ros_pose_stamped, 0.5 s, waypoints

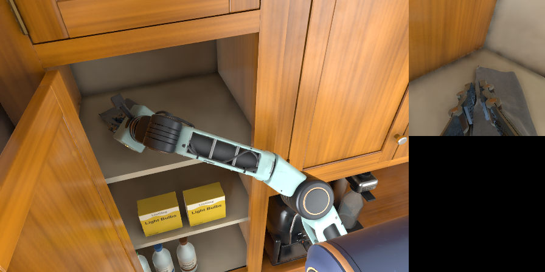R 525 513 1591, 82 42 -39, 57 -68 46, 12. Camera -175 399 2070, 76 -14 -64, -24 -97 -7
pose: {position: {x: 0.5250, y: 0.5128, z: 1.5906}, orientation: {x: 0.732, y: 0.399, z: 0.553, w: 0.014}}
gripper: {position: 0.0118}

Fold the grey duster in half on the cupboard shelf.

pose: {position: {x: 0.5191, y: 0.5245, z: 1.5938}, orientation: {x: 0.729, y: 0.399, z: 0.555, w: 0.015}}
gripper: {position: 0.0216}
